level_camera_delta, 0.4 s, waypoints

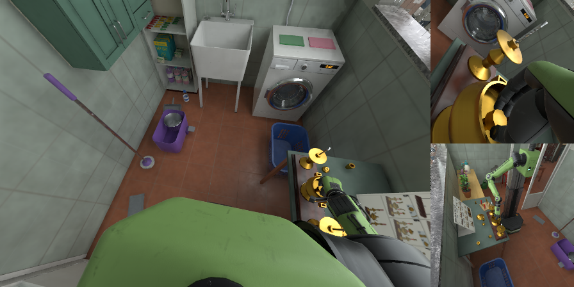R 514 712 138, 29 96 -3, 38 -8 92, 21, tips 15 29 124, 23 65 125, 7 65 127, -10 41 57. Base. Camera 886, 0 88 48, 100 0 0

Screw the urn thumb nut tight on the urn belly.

R501500500500499499484t502535484i497479493m498481490r500502498 B500500500
